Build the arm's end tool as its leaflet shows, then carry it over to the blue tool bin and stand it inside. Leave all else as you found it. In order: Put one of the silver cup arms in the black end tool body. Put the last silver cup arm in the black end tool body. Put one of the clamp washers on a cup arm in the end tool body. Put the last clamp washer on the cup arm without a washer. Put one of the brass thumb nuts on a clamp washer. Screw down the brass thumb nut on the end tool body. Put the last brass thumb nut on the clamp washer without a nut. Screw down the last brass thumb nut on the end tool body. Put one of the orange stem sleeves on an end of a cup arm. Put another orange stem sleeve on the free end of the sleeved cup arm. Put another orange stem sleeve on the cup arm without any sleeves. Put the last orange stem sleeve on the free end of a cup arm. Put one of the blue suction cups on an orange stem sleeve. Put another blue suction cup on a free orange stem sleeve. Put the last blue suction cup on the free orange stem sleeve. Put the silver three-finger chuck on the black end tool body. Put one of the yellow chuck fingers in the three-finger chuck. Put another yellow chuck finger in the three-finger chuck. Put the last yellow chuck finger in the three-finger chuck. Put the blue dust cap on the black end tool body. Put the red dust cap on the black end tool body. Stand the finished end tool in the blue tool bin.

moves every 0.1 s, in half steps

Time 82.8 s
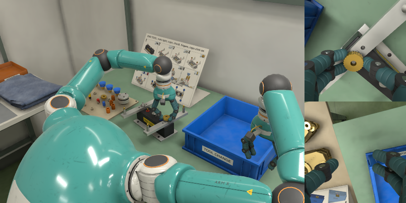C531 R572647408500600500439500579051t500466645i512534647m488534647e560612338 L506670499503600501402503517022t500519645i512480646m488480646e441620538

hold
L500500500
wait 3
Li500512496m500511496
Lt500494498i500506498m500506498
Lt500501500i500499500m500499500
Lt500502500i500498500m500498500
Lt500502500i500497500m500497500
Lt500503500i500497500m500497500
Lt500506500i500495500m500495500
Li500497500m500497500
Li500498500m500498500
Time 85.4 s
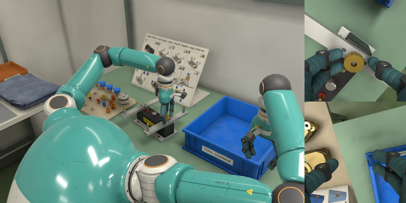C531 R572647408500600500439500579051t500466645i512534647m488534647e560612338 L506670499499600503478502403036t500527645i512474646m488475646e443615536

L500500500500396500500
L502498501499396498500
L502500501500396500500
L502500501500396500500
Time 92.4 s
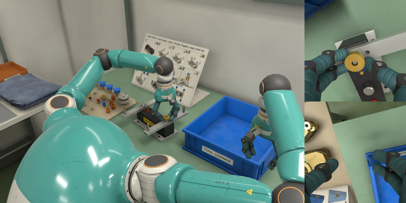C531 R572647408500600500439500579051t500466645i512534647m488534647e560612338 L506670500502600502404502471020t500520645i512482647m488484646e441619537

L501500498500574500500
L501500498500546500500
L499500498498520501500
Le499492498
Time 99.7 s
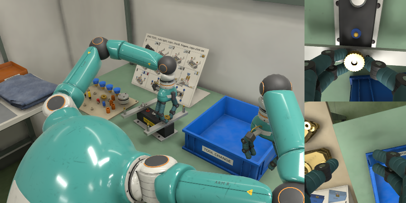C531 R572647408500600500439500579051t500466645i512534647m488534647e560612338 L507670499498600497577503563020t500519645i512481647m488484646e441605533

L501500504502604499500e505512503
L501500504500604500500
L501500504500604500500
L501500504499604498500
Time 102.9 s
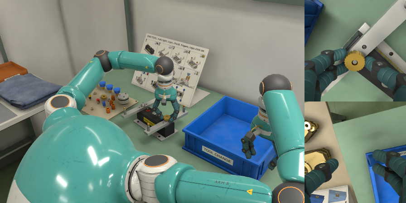C531 R572647408500600500439500579051t500466645i512534647m488534647e560612338 L507671500502600500402502519023t500522645i512480647m488483646e441621538

Lt500503500i500497500m500496500
Lt500505500i500495500m500493500
Li500496499m500493500
Lt500502500m500495500
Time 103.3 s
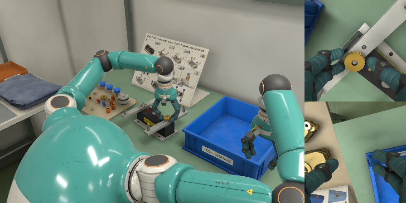C531 R572647408500600500439500579051t500466645i512534647m488534647e560612338 L507671500502600500402502519032t500526645i512476647m488477646e441621538

Li500499500m500498500
hold
L499500498500490500500
L499500496500468500500
L499498496500444500500
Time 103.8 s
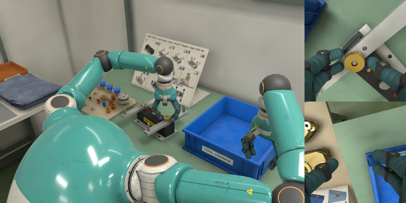C531 R572647408500600500439500579051t500466645i512534647m488534647e560612338 L507671500502600501400502508034t500526645i512474647m488475646e441621537

L499498498500418500500
L499500498500402500500
L501500498500396500500e503484497
L501500498500396500500
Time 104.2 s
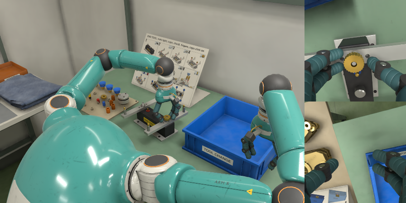C531 R572647408500600500439500579051t500466645i512534647m488534647e560612338 L507671499501600502418502443034t500526645i512474647m488475646e442618537

L502498499500396500500
L502500499500396500500e502480493
L502500499500396500500
L502500499500396500500
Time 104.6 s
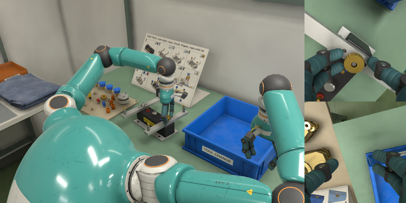C531 R572647408500600500439501579051t500466645i512534647m488534647e560612338 L507671499499600502482502402034t500526645i512474647m488475646e443615535

L501500502500396500500
L501500502500396500500
L501500502500396500500e499486496
L501500502500396500500
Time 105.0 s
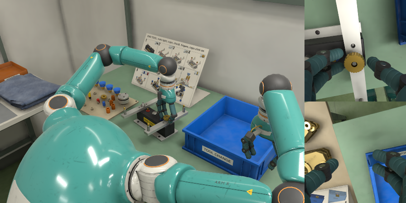C531 R572647408500600500439500579051t500466645i512534647m488534647e560612338 L507671499498600501557502418034t500526645i512474647m488475646e443613535

L501500502502396499500
L502500501500396500500e495480495
L502500501500396500500
L501500502500396500500
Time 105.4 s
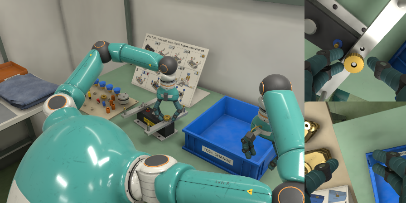C531 R572647408500600500439500579051t500466645i512534647m488534647e560612338 L507671500497600500598502482034t500526645i512474647m488475646e442609534

L498500501500396500500
L498500501500396500500
L500500500500396500500
L498500501500396500500e492478494
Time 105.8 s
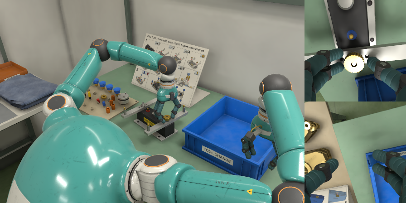C531 R572647408500600500439500579051t500466645i512534647m488534647e560612338 L507671500499600498582502557034t500526645i512474647m488475646e441606533

L498500501500396500500
L498500501500396500500
L498500501500396500500
L498500501500398500500e494478491
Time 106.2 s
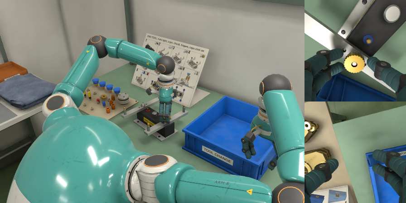C531 R572647408500600500439500579051t500466645i512534647m488534647e560612338 L507671500501600498518502598034t500526645i512474647m488475646e439602532

L498500501500398500500
L499498498500404500500
L499498498500422500500
L500500500500446500500
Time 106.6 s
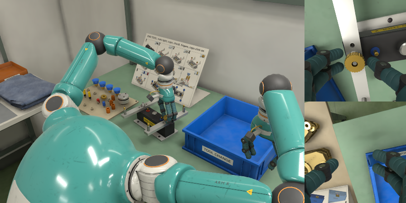C531 R572647408500600500439500579051t500466645i512534647m488534647e560612338 L507671500502600499451502587034t500526645i512474647m488475646e438598530

L500500500498474501500
hold
L500500500500498500500
hold
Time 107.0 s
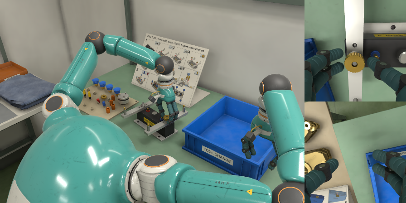C531 R572647408500600500439500579051t500466645i512534647m488534647e560612338 L507671500502600498441503581034t500526645i512474647m488475646e438597530

hold
Lt500495500i500506500m500505500
hold
Lt500495500i500506500
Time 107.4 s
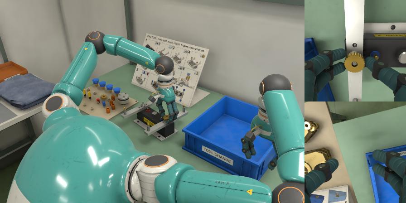C531 R572647408500600500439500579051t500466645i512534647m488534647e560612338 L507671500502600498441502581027t500523645i512478647m488478646e438597530

Lt500495500i500506500m500505500
Lt500500499i500506500
Lt500501500i500501500m500501500
Lt500493498i500505498m500503499
Lt500486496i500509497m500507498
Lt500482493i500513495m500511496
Lm500511496
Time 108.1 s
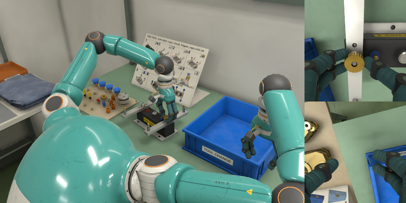C531 R572647408500600500439500579051t500466645i512534647m488534647e560612338 L507671500502600498441502581021t500520645i512482647m488482646e438597530

L500500500500510500500i500514495m500512496
L502498499500532500500t500484494
L502500501500558500500e503508503
L502500501500582500500
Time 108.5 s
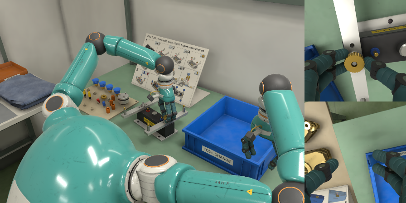C531 R572647408501600500439500579051t500466645i512534647m488534647e560612338 L507671500502600498461503592020t500520645i512482647m488482646e438599531

L502500501500598500500
L504500501500602500500
L504500501500604500500e507514504
L504500501500604500500
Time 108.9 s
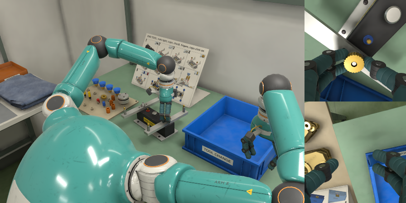C531 R572647408501600500439500579051t500466645i512534647m488534647e560612338 L507671500499600497535503594020t500519645i512482647m488482646e440603532

L504500499499604498500
L504500499499604498500
L504500499502606499500
L502500499502606499500e509514502
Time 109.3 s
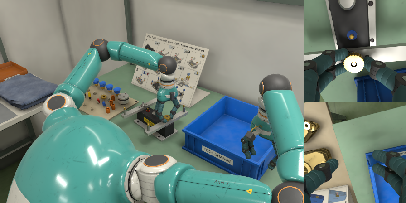C531 R572647408501600500439501579051t500466645i512534647m488534647e560612338 L507671500498600498591503542020t500519645i512482647m488482646e442607533

L501500498500604500500
L501500498500604500500
L501500498500604500500e507514502
L501500498500604500500
